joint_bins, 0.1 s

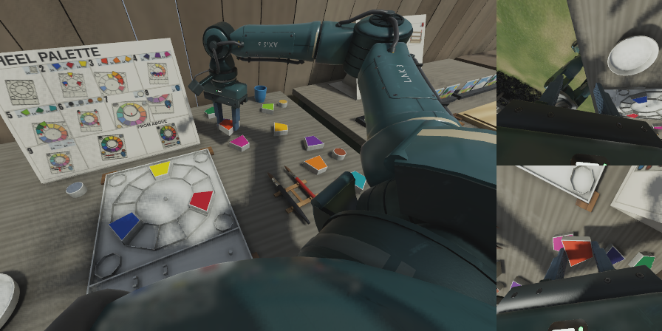R joints 111 52 -109 90 -78 87 -75, 499 -302 76, 0 0 -100, 93 36 0, 46. L joints 144 78 -126 117 -51 108 91, 286 326 156, -32 -20 -93, 73 -68 -10, 58. Torso joints 272. Base. Head -39 46. Camera 92 -51 381, 54 -44 -72, -63 -78 0

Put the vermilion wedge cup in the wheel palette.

129 128 130 138 127 128 124 101 128 128 128 128 128 128 128 135 128 128 128 128 128 128
